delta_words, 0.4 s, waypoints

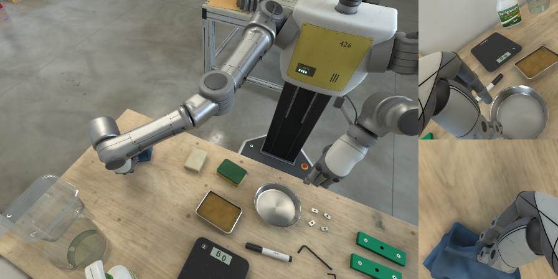R -272 722 458, -6 71 70, 5 70 -71, 0, tips 17 42 135, 26 56 136, 7 56 135, -11 52 132. L 284 565 303, -14 99 10, 63 0 78, 17, tips 15 -28 134, 16 -74 136, 7 -47 80, -11 -43 71. Camera 759, 1 80 60, 100 -1 0

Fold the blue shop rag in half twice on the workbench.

R left 1 down 9 near 6 tipaway 2t505535482i495480490m499490495r500500500 L left 1t500500500i500500500m500500500r500500500
